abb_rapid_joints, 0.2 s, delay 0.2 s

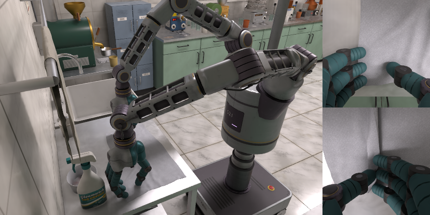R joints -11 56 -20 87 -7 39 4, 759 -204 895, 0 -1 -100, 100 1 0, 0, tips 0 -15 231, 37 5 233, 0 11 236, -37 1 233. L joints 13 69 27 61 -52 64 27, 868 173 889, -1 0 -100, -100 -1 1, 43, tips 0 37 232, 37 -35 234, 0 -34 234, -37 -35 234. Torso joints 177. Camera 1034 856 1695, -36 -78 -52, -91 42 0
T_ROB_R: MoveAbsJ [-10.6,55.6,-19.7,86.9,-6.8,39.0,3.8], vmax, fine, tool0;
T_ROB_R: g_MoveTo 0.0;
T_ROB_R: Set_thumb [0.0,-15.0,230.9];
T_ROB_R: Set_index [36.8,5.3,233.0];
T_ROB_R: Set_middle [0.0,11.0,235.6];
T_ROB_R: Set_ring [-36.8,1.2,232.8];
T_ROB_L: MoveAbsJ [13.1,69.3,27.0,60.7,-52.3,63.6,26.8], vmax, fine, tool0;
T_ROB_L: g_MoveTo 43.2;
T_ROB_L: Set_thumb [0.0,37.3,231.6];
T_ROB_L: Set_index [36.8,-34.5,234.0];
T_ROB_L: Set_middle [0.0,-34.2,234.1];
T_ROB_L: Set_ring [-36.8,-34.5,234.0];
Set_torso [176.8];

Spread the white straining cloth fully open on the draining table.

T_ROB_R: MoveAbsJ [-10.6,55.6,-19.6,86.9,-6.8,39.1,3.8], vmax, fine, tool0;
T_ROB_R: g_MoveTo 0.1;
T_ROB_R: Set_thumb [0.0,-8.6,228.3];
T_ROB_R: Set_index [36.9,5.9,233.1];
T_ROB_R: Set_middle [0.0,3.1,232.7];
T_ROB_R: Set_ring [-36.9,0.9,232.7];
T_ROB_L: MoveAbsJ [12.9,67.6,26.9,62.3,-52.1,63.5,27.5], vmax, fine, tool0;
T_ROB_L: g_MoveTo 44.3;
T_ROB_L: Set_thumb [0.0,36.7,232.0];
T_ROB_L: Set_index [36.9,-35.0,234.1];
T_ROB_L: Set_middle [0.0,-34.7,234.3];
T_ROB_L: Set_ring [-36.9,-35.1,234.2];
